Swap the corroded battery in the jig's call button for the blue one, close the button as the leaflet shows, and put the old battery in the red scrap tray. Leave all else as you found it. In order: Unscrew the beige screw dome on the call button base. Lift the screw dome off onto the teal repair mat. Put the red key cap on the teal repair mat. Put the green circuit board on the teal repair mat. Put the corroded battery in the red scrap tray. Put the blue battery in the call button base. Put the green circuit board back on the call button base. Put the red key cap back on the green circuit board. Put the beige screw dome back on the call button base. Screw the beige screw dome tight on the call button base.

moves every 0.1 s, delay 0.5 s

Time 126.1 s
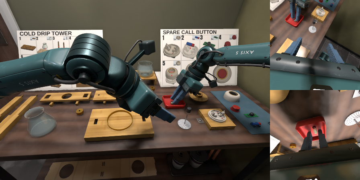C534 R542584357459591498504500400020e599514294 L517556313565571528539501408078e409537301

R535498485500500488500
R535500485500500488500
R535502485500500488500
R534503484500500489500e512497484
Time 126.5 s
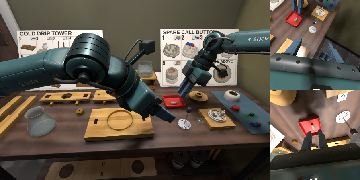C534 R550575354470595499504501400020e601508289 L517556313565571528539501408078e409537301

R533503484500500489500
R528502487500500491500
R520500492500500493500
R511500496
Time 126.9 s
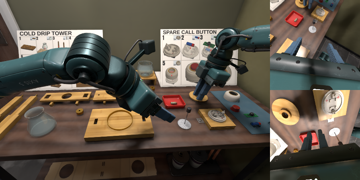C534 R565575347486599500504501400020e605504282 L517556313565571528539501408078e409537301

hold
hold
hold
hold
